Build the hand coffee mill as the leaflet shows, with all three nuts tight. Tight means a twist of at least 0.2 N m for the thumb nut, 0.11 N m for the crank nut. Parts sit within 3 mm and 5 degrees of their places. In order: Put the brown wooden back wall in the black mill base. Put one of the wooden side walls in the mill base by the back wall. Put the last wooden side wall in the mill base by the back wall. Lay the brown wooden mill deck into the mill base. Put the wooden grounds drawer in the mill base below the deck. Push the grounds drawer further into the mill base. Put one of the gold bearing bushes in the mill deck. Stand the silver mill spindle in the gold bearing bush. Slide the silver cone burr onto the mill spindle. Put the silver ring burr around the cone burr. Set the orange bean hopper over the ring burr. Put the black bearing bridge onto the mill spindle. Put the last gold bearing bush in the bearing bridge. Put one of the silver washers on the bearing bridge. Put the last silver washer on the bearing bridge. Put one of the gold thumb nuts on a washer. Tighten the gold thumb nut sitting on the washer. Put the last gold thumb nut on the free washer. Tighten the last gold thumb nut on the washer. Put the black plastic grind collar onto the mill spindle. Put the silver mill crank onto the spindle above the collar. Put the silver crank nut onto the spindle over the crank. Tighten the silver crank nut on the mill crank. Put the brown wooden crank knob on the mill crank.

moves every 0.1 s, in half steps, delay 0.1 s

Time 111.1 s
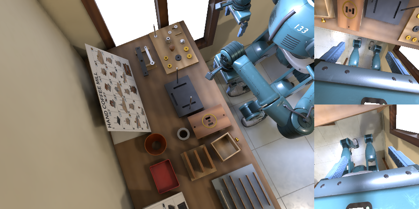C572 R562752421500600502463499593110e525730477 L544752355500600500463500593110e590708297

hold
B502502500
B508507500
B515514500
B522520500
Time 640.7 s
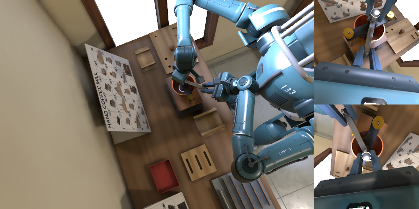C572 R505759359498600499439499421023e511712434 L524765352433570524533500594016e552718264

R500500500500558500500
R500500500500540500500
R500500500500522500500
hold
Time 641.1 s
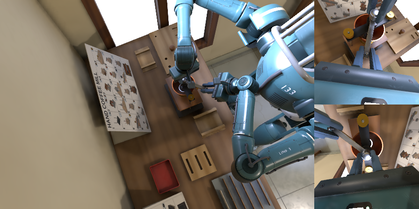C572 R505759359498600500411498454023e511711434 L524765352433570524533500594016e552718264

hold
R498500501500498500515
R498500501500500500510
R500500500
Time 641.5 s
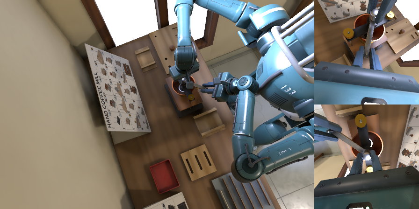C572 R505759359498600500410498456026e511711434 L524765352433570524533500594016e552718264

hold
R500500500500496500500
R500500500500484500500
R500500500500466500500
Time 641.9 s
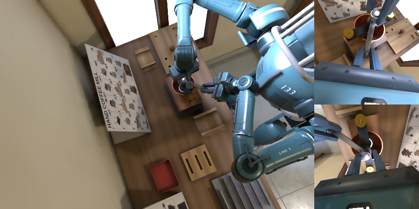C572 R505759359498600500410498456033e511711434 L524765352433570524533500594016e552718264

R500500500500440500500
R500500500500416500500
R500502500500406500500e499502498
R500502500500406500500
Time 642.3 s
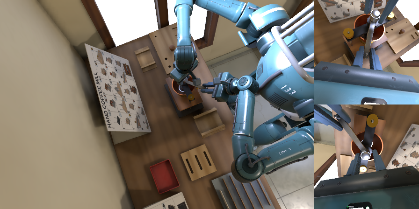C572 R505759359499600499437499422033e511712434 L525765352433570524533500594016e552718264

R501500502500404500500
R501500502500404500500
R500500500500404500500
R500500500500404500500
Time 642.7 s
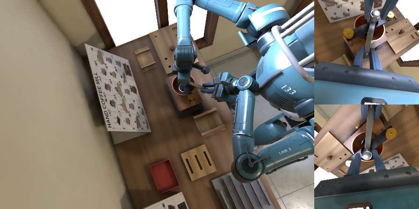C572 R505759359499600499504499400033e511713434 L524765352433570524533500594016e552718264

R500500500500404500500e499502498
R499502498500406500500e499500498
R499502498500404500500
R499500498500404500500
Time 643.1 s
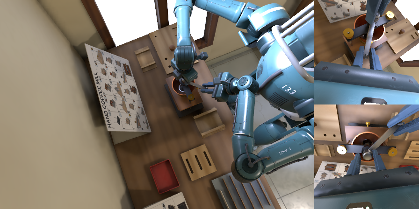C572 R505759359500600499569499427033e511714433 L524765352433570524533500594016e552718264

R499498498500404500500
R500498500500404500500
R500500500500404500500
R501500502500406500500e501502502
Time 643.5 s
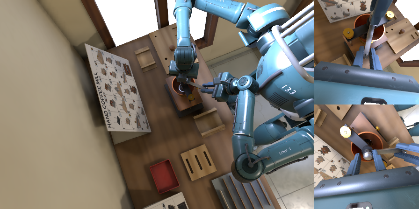C572 R505759359501600499600499492033e510716433 L525765352433570524533500594016e552718264

R500500500500406500500e501500502
R500500500500404500500e500502500
R500500500500404500500
R501500502500404500500
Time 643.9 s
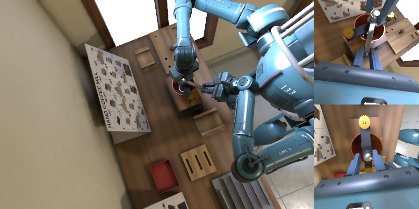C572 R505759359501600500580499560033e510717433 L525765352433570524533500594016e552719264

R501500502500406500500
R500500500500404500500
R500500500500404500500
R500500500500404500500e500500500
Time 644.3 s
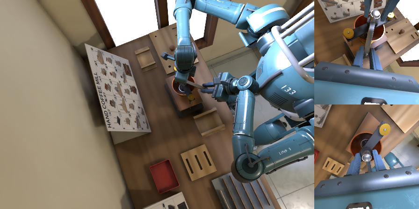C572 R505759360501600501521499598033e510719433 L524765352433570524533500594016e552718264

R500500500500404500500
R500498500500406500500
R500500500502404499500
R499500498500408500500
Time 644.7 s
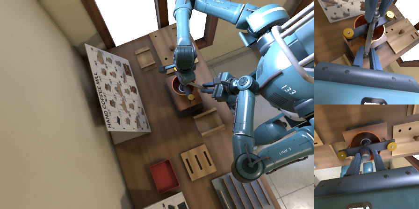C572 R505759360500600501451499587033e510720433 L524765352433570524533500594016e552718264

R499500498500422500500
R500500500500442500500
R500500500500468500500
hold
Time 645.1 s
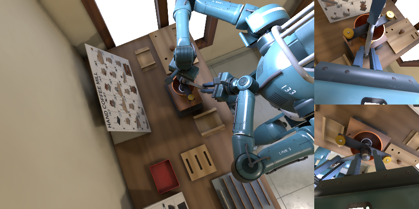C572 R505759359500600501411499546033e510721432 L524765352433570524533500594016e552718264

hold
R502500499500500500496
hold
R500500500500500500496
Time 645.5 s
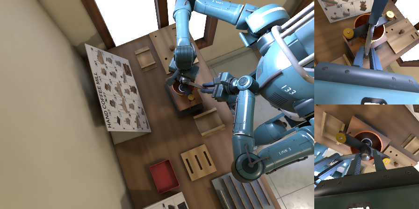C572 R505759359499600501409499541029e510721432 L524765352433570524533500594016e552718264

hold
R500500500500502500496
hold
hold
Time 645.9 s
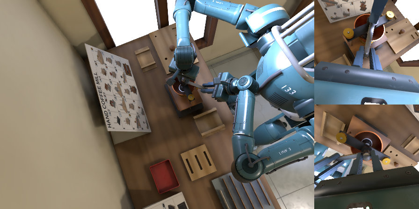C572 R505759359499600501409499542024e510721432 L525765352433570524533500594016e552718264

R500500500500498500496
R500500500500498500496
R500500500500500500500
R500500500500502500505
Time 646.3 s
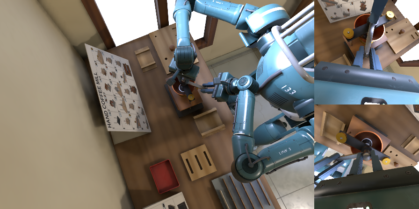C572 R505759359499600501409499541023e510721432 L524765352433570524533500594016e552718264

hold
hold
R500500500500514500500e501492502
R500500500500532500500
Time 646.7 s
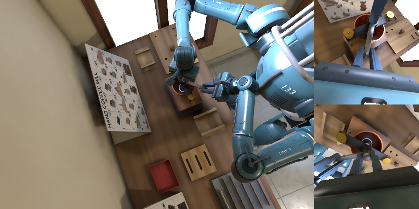C572 R505759359499600501409499542023e510721432 L524765352433570524533500594016e552718264

R500500500500550500500
R499500503500564500500
R498500501500570500500
R500500500500572500500
